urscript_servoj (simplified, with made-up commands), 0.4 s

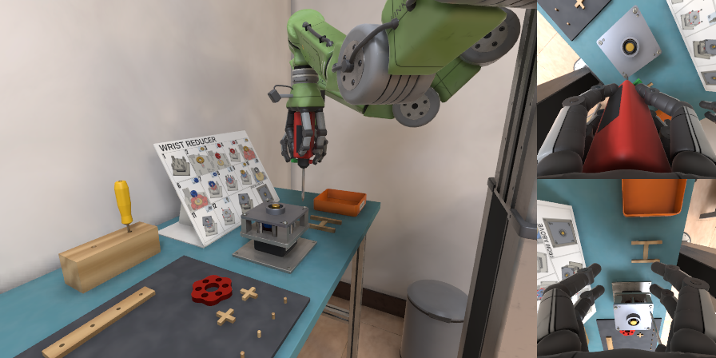R joints 1 -39 67 88 111 158 -70, 376 -202 194, 0 1 -100, -100 1 0, 69, tips 18 -43 147, 18 43 147, -18 43 147, -18 -43 147. L joints -47 -39 91 65 112 158 -60, 309 -49 247, 0 0 -100, 78 -63 0, 21, tips 20 19 145, 18 -18 146, -18 -15 145, -18 17 146. Torso joints 825. Base. Camera 47 582 350, 48 -84 -25, -87 -50 -2
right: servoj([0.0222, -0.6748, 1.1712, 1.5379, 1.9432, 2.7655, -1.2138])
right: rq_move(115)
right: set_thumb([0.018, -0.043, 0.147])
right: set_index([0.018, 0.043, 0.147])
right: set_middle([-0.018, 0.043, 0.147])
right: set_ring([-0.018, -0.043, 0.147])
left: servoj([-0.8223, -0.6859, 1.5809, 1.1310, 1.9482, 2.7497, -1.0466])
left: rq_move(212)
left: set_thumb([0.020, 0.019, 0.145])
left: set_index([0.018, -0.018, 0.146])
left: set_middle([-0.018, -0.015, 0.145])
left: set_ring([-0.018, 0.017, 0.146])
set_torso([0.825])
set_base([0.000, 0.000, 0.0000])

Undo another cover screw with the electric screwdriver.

right: servoj([0.0211, -0.6756, 1.1687, 1.5417, 1.9438, 2.7639, -1.2117])
right: rq_move(114)
left: servoj([-0.8299, -0.6881, 1.5584, 1.1475, 1.9577, 2.7443, -1.0319])
left: rq_move(242)
left: set_thumb([0.019, -0.011, 0.129])
left: set_index([0.018, 0.026, 0.117])
left: set_middle([-0.018, 0.026, 0.117])
left: set_ring([-0.018, -0.026, 0.117])
set_base([0.000, 0.000, -0.0001])
